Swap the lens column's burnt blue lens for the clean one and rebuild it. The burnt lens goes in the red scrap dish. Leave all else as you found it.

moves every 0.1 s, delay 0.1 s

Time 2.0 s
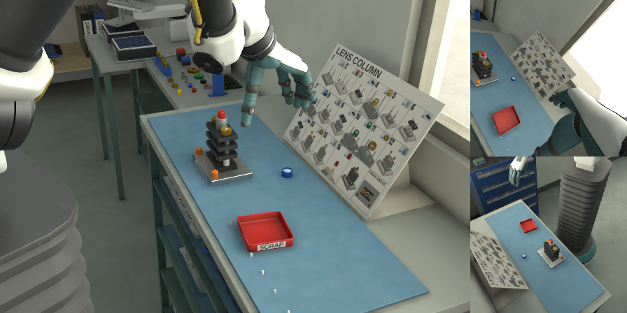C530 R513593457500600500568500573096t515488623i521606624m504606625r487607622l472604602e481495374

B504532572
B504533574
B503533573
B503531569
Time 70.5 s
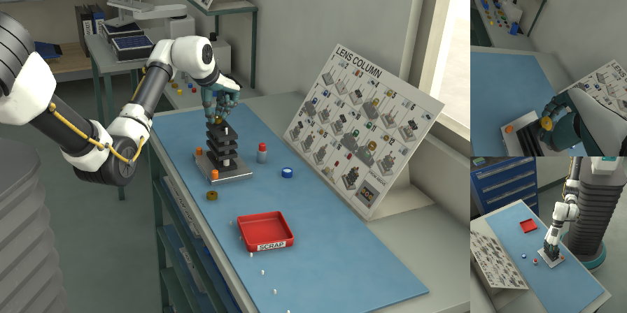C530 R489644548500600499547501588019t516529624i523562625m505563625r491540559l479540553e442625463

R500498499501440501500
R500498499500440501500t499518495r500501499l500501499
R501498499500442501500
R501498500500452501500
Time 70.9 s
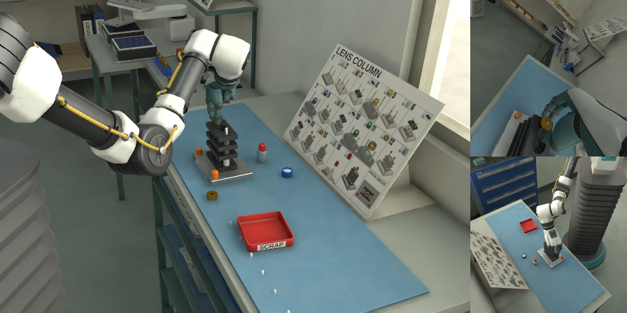C530 R489644548501600500466501594019t516528624i523562625m505563624r490541557l478541552e457617463

R501498500500463501500m500492497r500502499
R500498500500470501500
R501498500500471500500
R500498500500479500500t497518494
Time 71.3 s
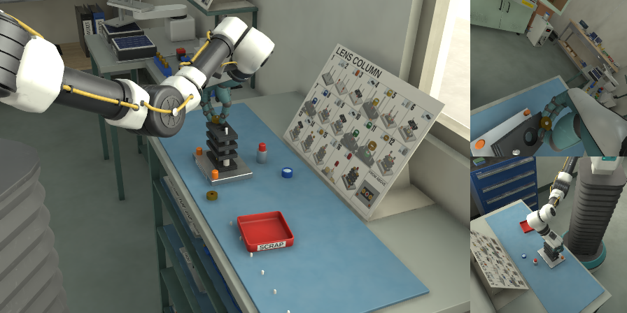C530 R489644548500600500421500561019t516528624i523562625m506562624r490543556l478542551e462602474

R500498500499489500500
hold
hold
hold
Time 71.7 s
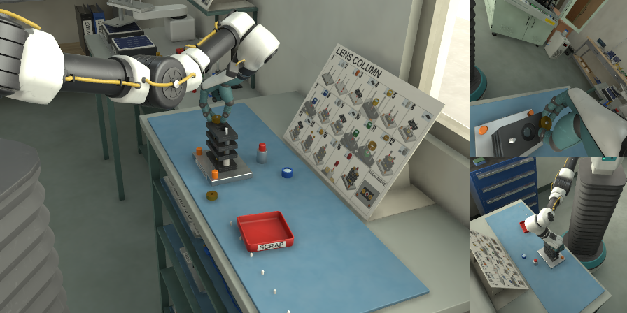C530 R489644548500600500411500545019t516529624i523562626m506562625r490543556l478542551e462592481

R500498500500504500500t498512497i499492498m500494498
R500498500500510500500t499504499i500498499m500498499
R500498500500520500500t500499500i500501500m500501500
R500498500500529500500t500497500i499504500m500503500
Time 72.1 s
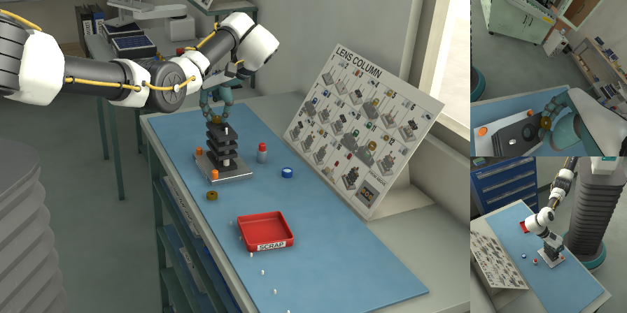C530 R489644548500600500412500547019t516529624i524563626m506563625r490543556l478542551e462596479

R499498499500535500500t500495500i499506500m500506500
R498498498500544501500t500494500i499507499m500507500r500499502l500500503
R498498498500552501500t499497500r500498506l501498505
R498498498500558500500i500502500r500498505l500499503
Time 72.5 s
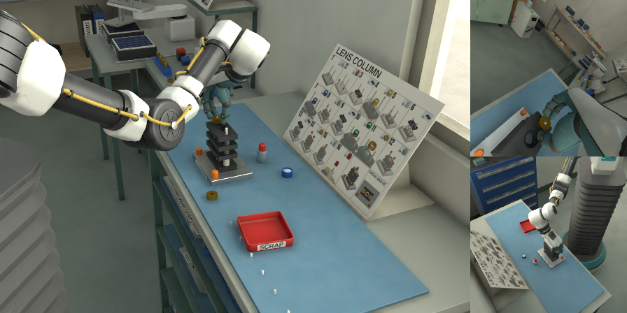C530 R490644549501600500444500583030t516524624i523569625m506568625r490543556l478542551e460611467

R498498499500559500500r500497504l501498505
R497498500500561500500i501499500r500498503
R498498501500561499500r500499503
R499499500499561499500l500500502
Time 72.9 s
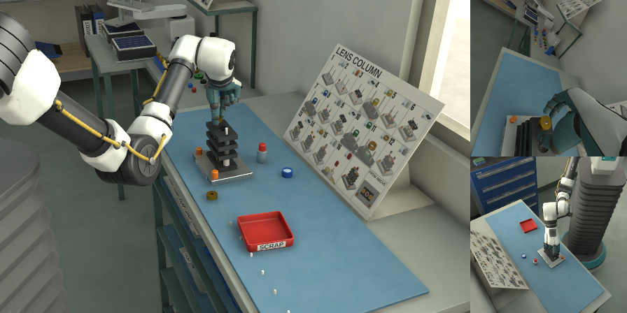C530 R489644548499600500521500598034t515522624i523571625m506571625r490539562l479539557e448623461

R499499500499561499500m501500500r500500502
R499498500499561499500r500501501
R498498500499561499500t500504500i500496500m501497500r500501502
R498498500499561499500m500496500
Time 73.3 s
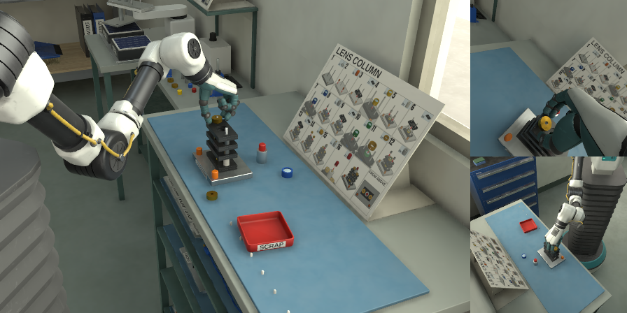C530 R490644548499600501587501550033t515522624i524571625m506571625r490539565l479539559e433623469

R498498500499560499500t500504500i500496500
R499497499498554499500t500504500i500496500m500496500
R499497499499548500500t500504500i500496500m500496500
R499497499499538500500t500499500i500496500
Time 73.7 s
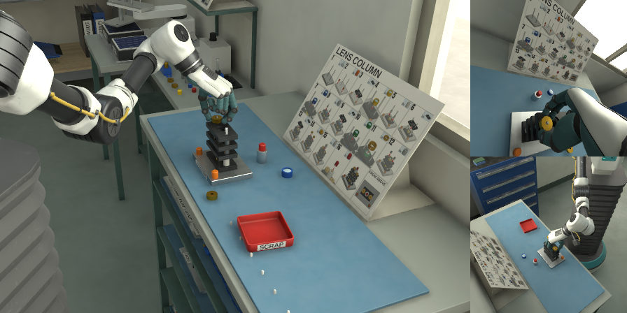C530 R489644548500600500596500472025t515526624i524566625m506566625r490540566l479539559e431610483

R499497499500525500500i500496500m500501500
Ri500496500
R497498498500499500500i500498500
R497498499500485500500t501505499i499499499m500497499r500500499
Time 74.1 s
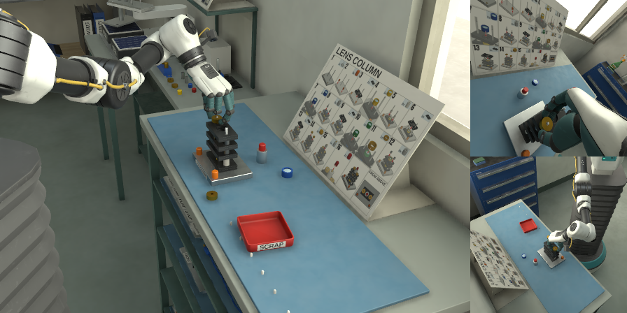C530 R490644549500600500579500439023t515526624i524562625m507566625r490540566l479539559e434598491

R498498499500471500500t501508499i499498499m500496499r500500497l500500498
R498498499500460500500t501506499
R498498499500451500500t500506499i499496499r500500497l501500497
R499498499500444500500t499507498m500497499r500500497
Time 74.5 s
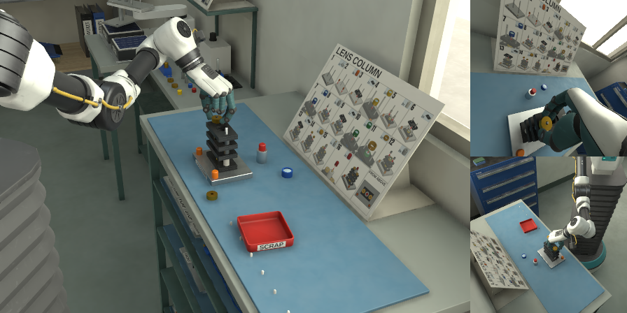C530 R489644548499600500595501469021t516528624i524563625m507565625r490540564l478539558e431609484

R499498499500440499500i499494498m499496499r500500497l501501498
R499498499500439499500t499509498r500500497l500500498
R499498499501439500500i499494498m500495498r500500497l500500498
R500498499501439500500t499510498m500496499l500500498
